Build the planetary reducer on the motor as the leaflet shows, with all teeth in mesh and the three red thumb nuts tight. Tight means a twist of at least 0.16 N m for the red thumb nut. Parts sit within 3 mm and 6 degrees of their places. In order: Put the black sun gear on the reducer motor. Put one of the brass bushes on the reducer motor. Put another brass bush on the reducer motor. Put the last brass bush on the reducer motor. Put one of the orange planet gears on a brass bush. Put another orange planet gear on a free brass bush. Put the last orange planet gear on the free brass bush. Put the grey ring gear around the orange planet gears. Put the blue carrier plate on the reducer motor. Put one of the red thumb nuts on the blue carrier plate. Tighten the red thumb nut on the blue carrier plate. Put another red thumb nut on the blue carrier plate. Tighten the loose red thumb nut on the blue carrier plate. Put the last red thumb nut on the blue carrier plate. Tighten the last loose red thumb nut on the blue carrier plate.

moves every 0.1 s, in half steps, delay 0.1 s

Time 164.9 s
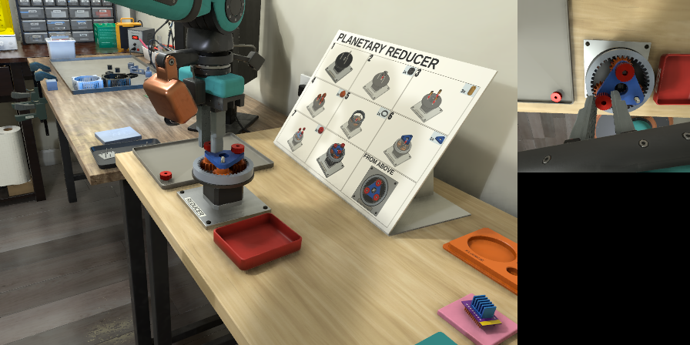C525 R482575424500600500573500432022

R500498497501592501500
R500498497501630501500
R500498497500648500500
R499498497500654500500
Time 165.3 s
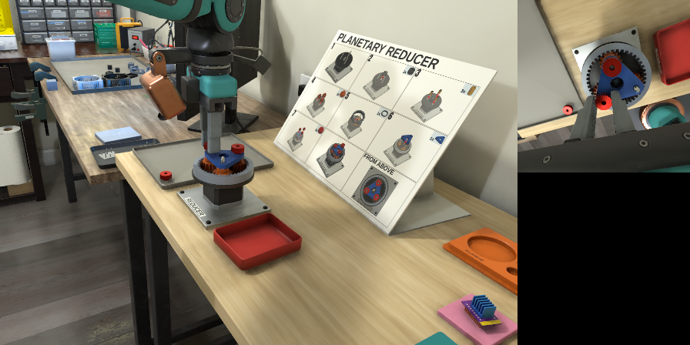C525 R482575424500600500526500404022

R499498498500656500500
R500498498500656500500
R500498498500656500500
R499498498500658500500
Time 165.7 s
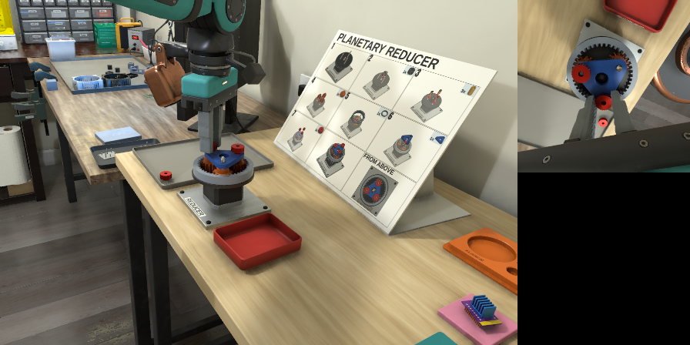C525 R482575424500600500446500416022

R499498498500658500500
R499498499500658500500
R498498499500656500500
R499498497500656500500
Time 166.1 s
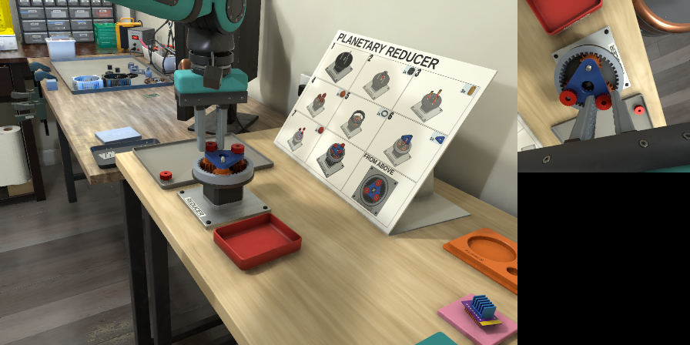C525 R482575424500600500401500484022

R500498498500656500500
R500498498500656500500
R499498498500656500500
R499498498500656500500
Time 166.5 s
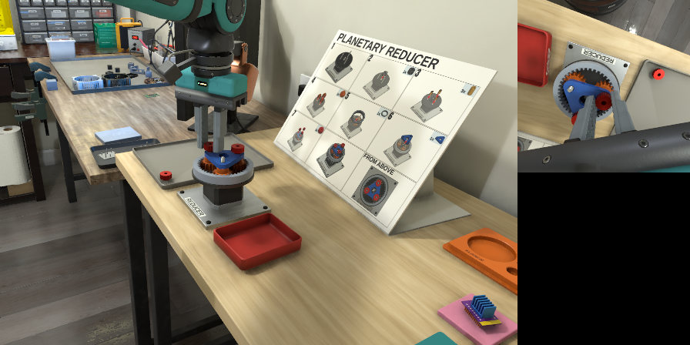C525 R482575424500600500422500562022

R502496499500656500500
R501498498500658500500
R501498498500658500500
R501498498498658499500
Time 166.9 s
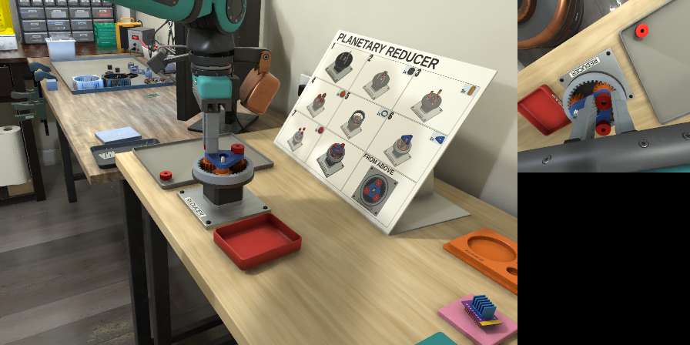C525 R482575424500600500494500600022

R500496498498656500500
R502496498498656500500
R501496497500656500500
R502496499499656498500
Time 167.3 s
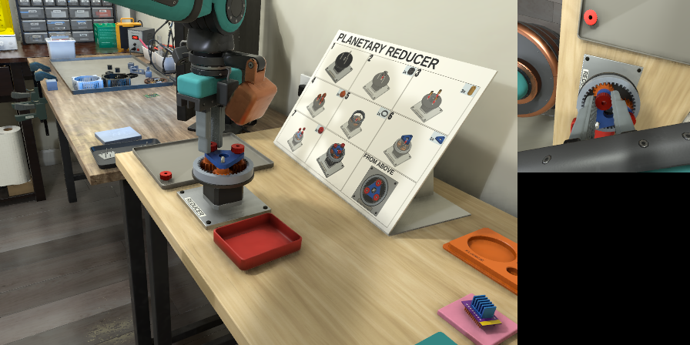C525 R482575424500600500570500571022

R501496499499656499500
R501496498498656499500
R501496498500650500500
R500496498500610500500
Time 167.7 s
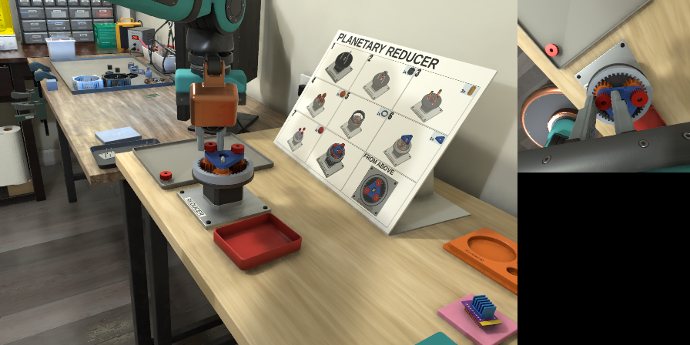C525 R482575424500600500600500496022

R502496498500566500500
hold
hold
hold
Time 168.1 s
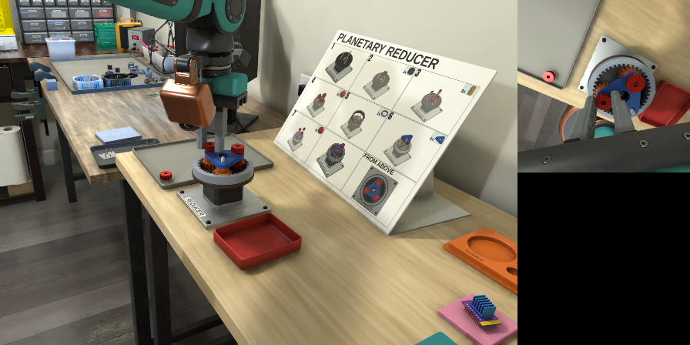C525 R482575424500600500595500468022

hold
R501496497500498500514
R501496497500498500508
hold
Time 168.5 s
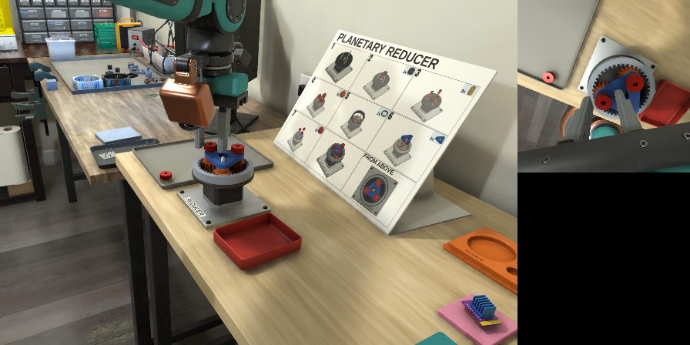C525 R483575424500600500595500468032

hold
R497498499500492500500
R497498499500454500500
R497498499500408500500
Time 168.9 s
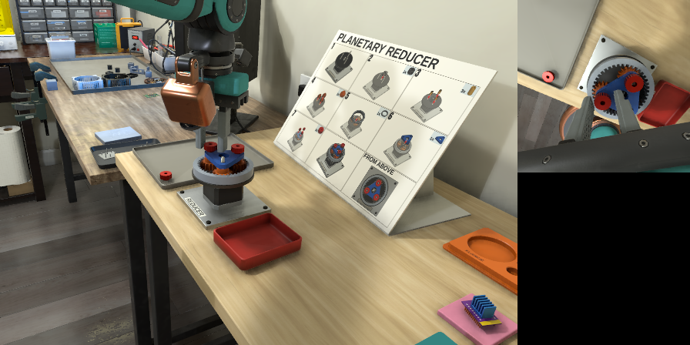C525 R482575424500600499596500472030

R499498498500370500500
R500498498502352500500
R498498498502346500500
R499498498500344500500
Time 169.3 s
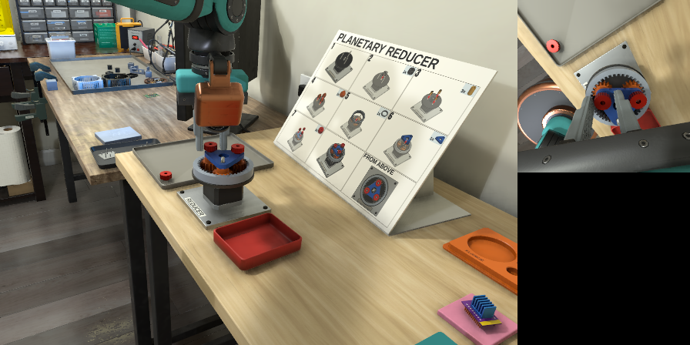C525 R482575424500600500590500543030

R497498496500344500500
R500498497500344500500
R499498498500344500500
R499498498502342499500
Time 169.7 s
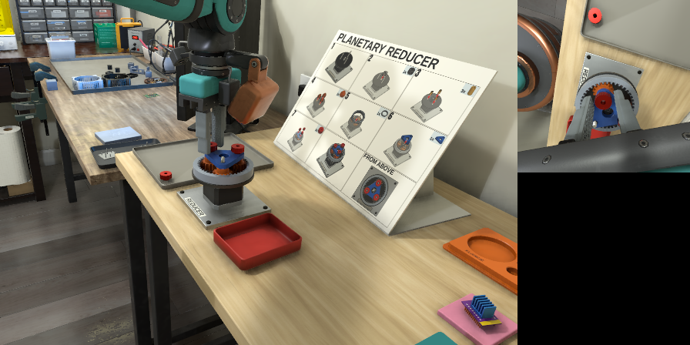C525 R482575424500600500529501596030

R498498499502342499500
R498496498502342500500
R498496498500344500500
R499496497500344500500
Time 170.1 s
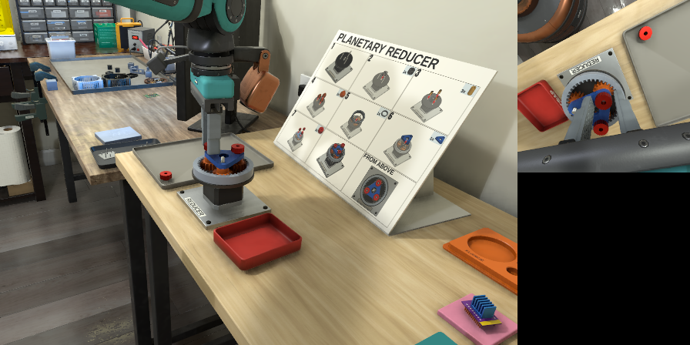C525 R482575424500600500448500585030

R499498497500344500500
R499498499500344500500
R499498498501344502500
R499498498501344502500
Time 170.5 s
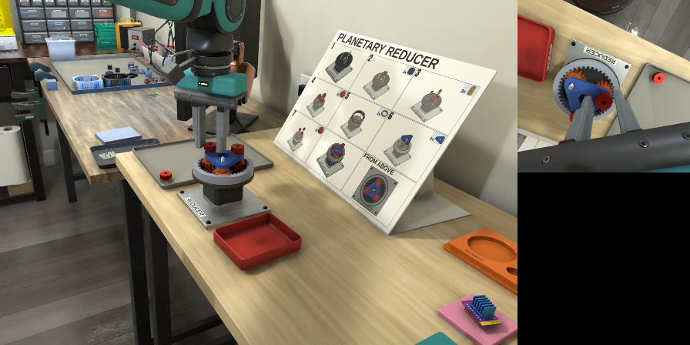C525 R482575424500600500402500518030

R500498498500344502500
R498498498500344500500
R499498498500344500500
R497498496500344500500
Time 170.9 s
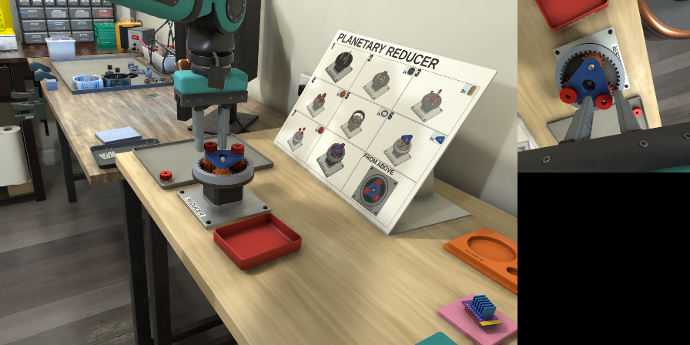C525 R482575424500600500420500440030

R500498497500344500500
R500498497500342500500
R499498498500342500500
R499498498500344500500
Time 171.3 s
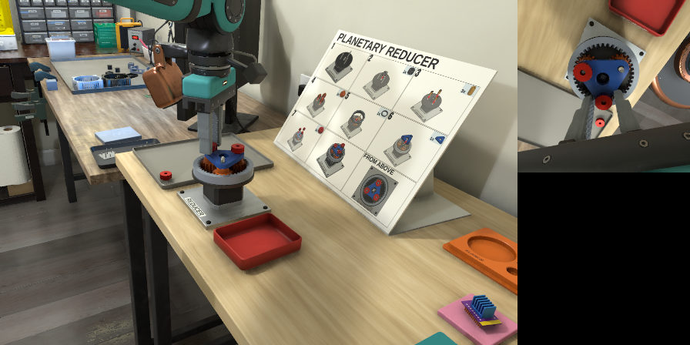C525 R482575424500600500492500400030

R498498498500344500500
R498498498500352500500
R499498497500390500500
R499496497500436500500
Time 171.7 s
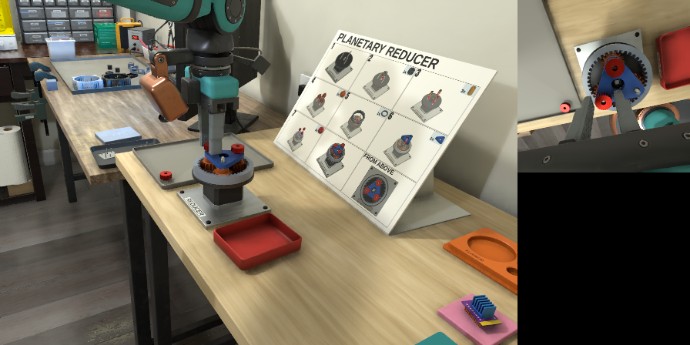C525 R482575424500600500565500424030

hold
hold
R499498499500498500500
hold
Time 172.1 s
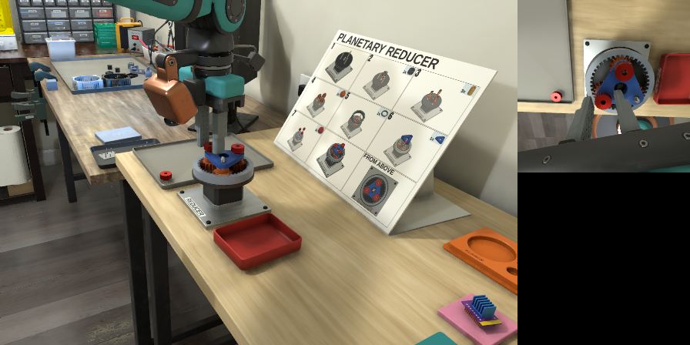C525 R482575424500600500573500432030

hold
R499498499500500500470
hold
hold
hold
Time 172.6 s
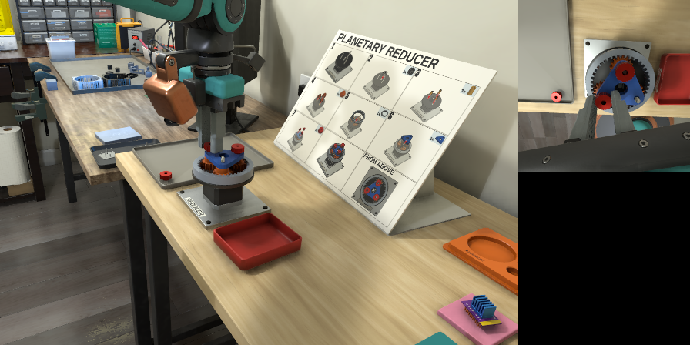C525 R482575424500600500573500432022

R500498497500508500500
R500498497500546500500
R500498497500592500500
R500496497500630500500
R500496497500648500500
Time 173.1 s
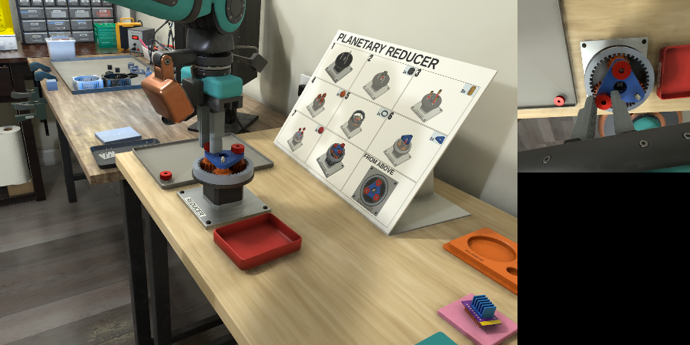C525 R482575424500600500553500415021

R499496497500654500500
R501496498500656500500
R500496498500658500500
R500496498500658500500
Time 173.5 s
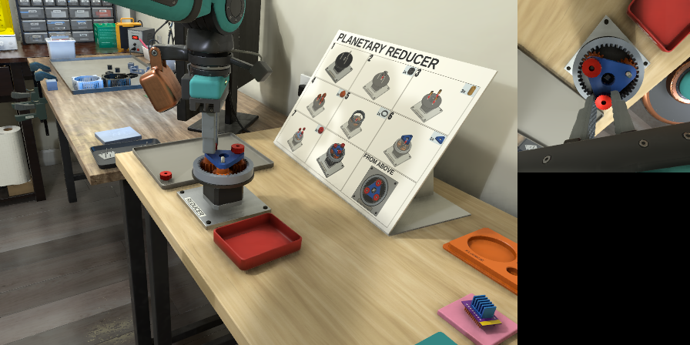C525 R482575424500600500475500403021

R499496498500658500500
R499496498500656500500
R500498497500656500500
R499498497500656500500
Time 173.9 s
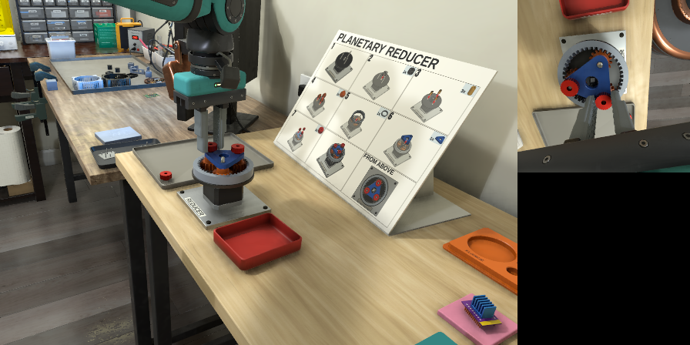C525 R482575424500600500411500454021

R499498497500656500500
R498498498500656500500
R498498498500656500500
R499498498500658500500
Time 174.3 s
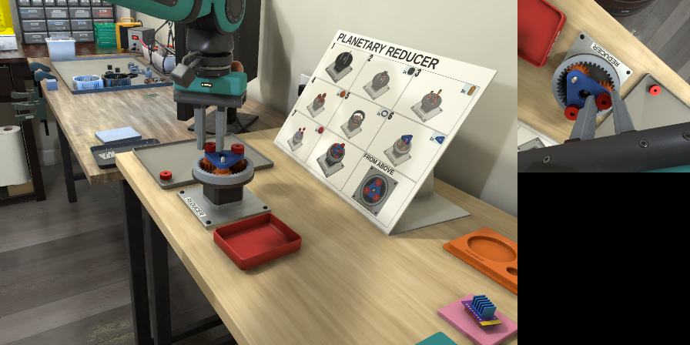C525 R482575424500600500406500535021

R499498498500658500500
R499498498500658500500
R500498497500656500500
R499498497500656500500
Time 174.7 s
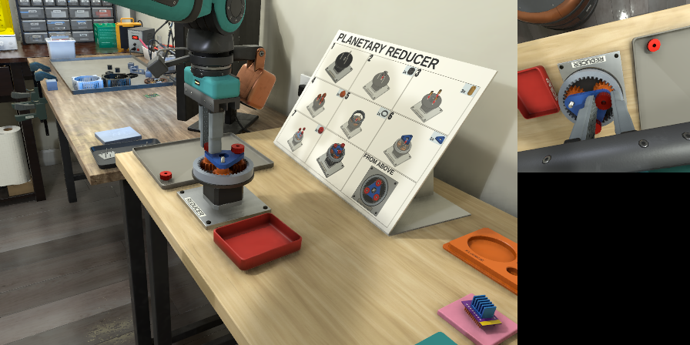C525 R482575424500600500464500593021

R499498498500656500500
R500498498500656500500
R500498498500656500500
R499498498500656500500
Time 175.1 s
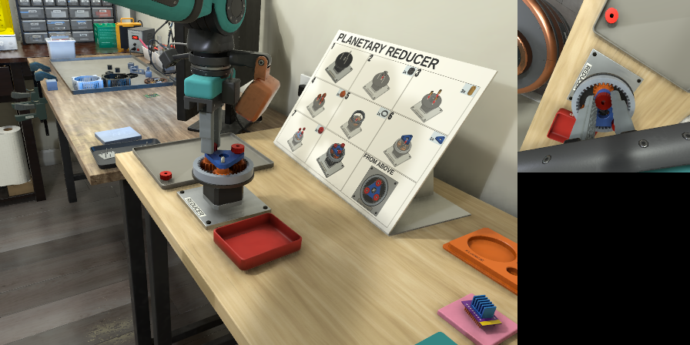C525 R482575424500600500545500589021

R499498498500656500500
R499498499500658500500
R500496500500658500500
R500496500500650500500
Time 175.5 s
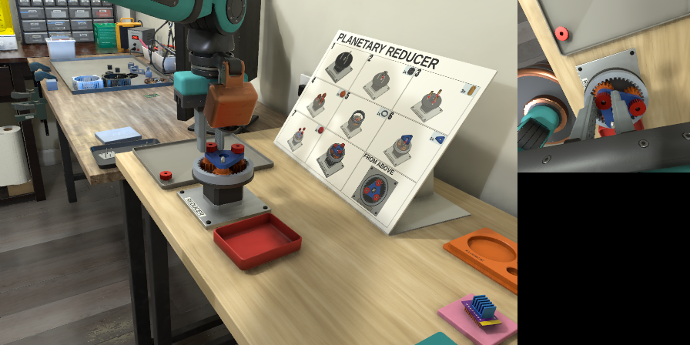C525 R482575424500600500596500526021

R500496500500610500500
R500496500500564500500
hold
hold
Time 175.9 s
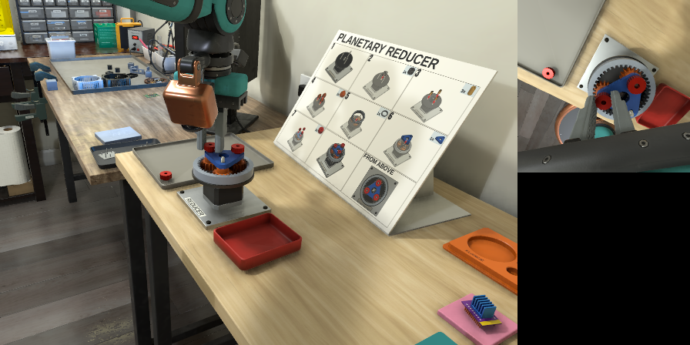C525 R482575424500600500595500470021

hold
hold
R500496500500500500515
R500496500500498500509
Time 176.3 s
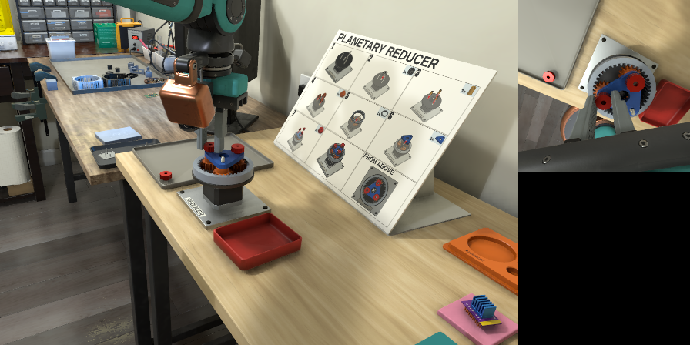C525 R482575424500600500595500468025

hold
hold
R499498496500492500500
R499498496500454500500
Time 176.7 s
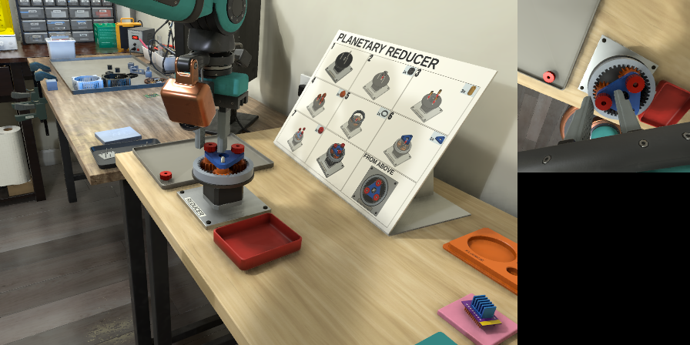C525 R482575424500600500595500469030

R499498498502408499500
R499498498502370499500
R500498498502352500500
R498498498500346498500
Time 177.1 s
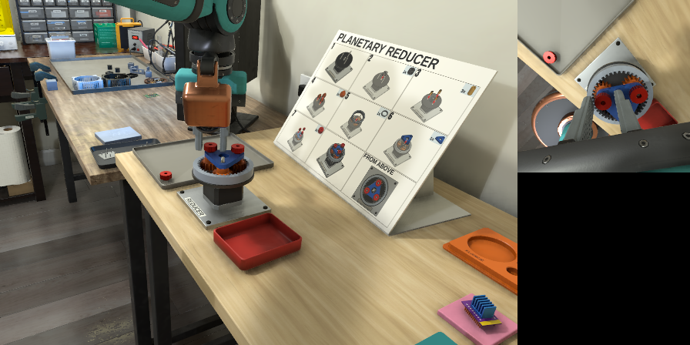C525 R482575424500600500597500524030

R499498498500344498500
R497498496501344498500
R498498496500344500500
R497498497500344500500
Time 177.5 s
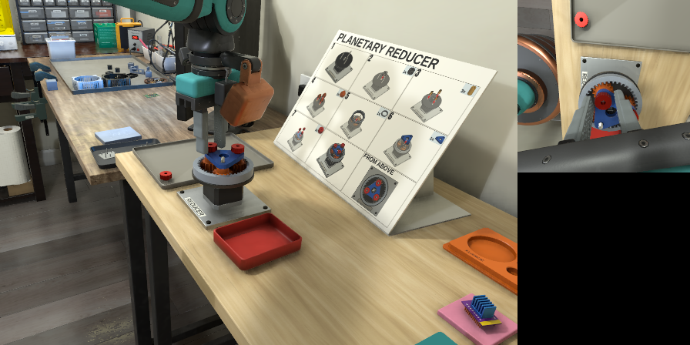C525 R482575424500600500548500588030

R499496498500344500500
R499496498500344500500
R500496498500344500500
R498498498502344500500
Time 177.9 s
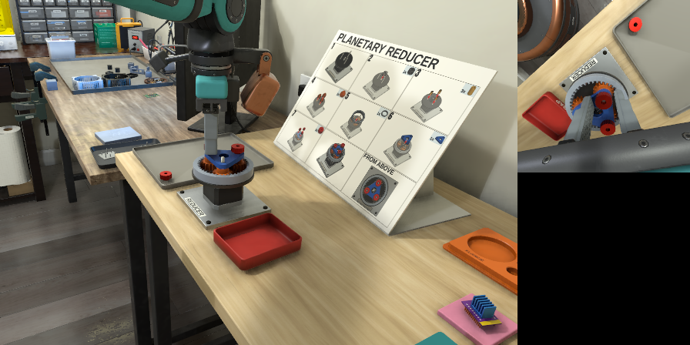C525 R482575424500600500467500594030

R499498497502344501500
R498498499502342501500
R499498499500342500500
R499498498500342500500
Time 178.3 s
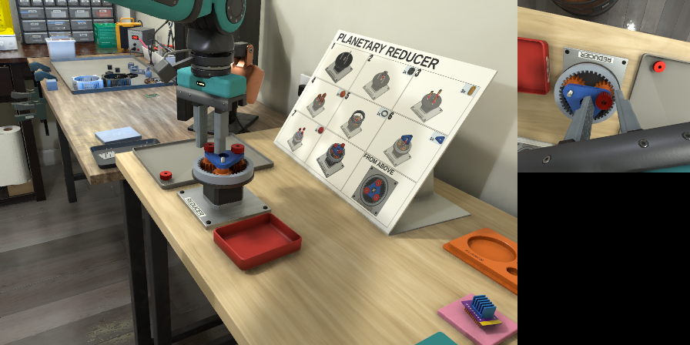C525 R482575424500600500408500538030

R499498498500344500500
R500498498500344500500
R500498498500344500500
R499498498500344500500
